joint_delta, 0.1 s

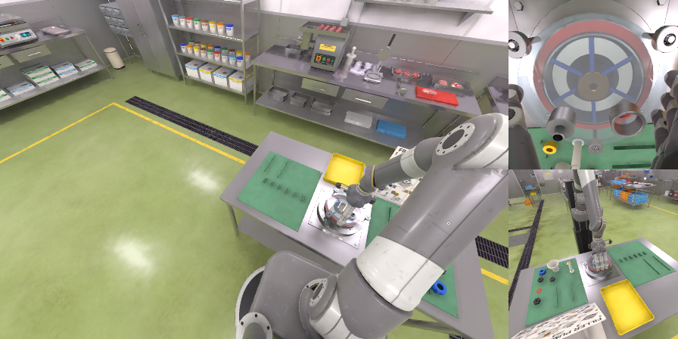R joints 17 38 8 115 -20 30 3, 538 -87 104, 2 -1 -100, 98 -18 2, 152, tips 0 -104 169, 30 98 173, 0 102 171, -30 98 174. Torso joints 905. Base. Camera 8 187 911, 55 25 -80, 41 -91 0

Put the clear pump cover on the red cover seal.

R498504498500500495503500t500526511i500488505m500481508r500486506 B500500500
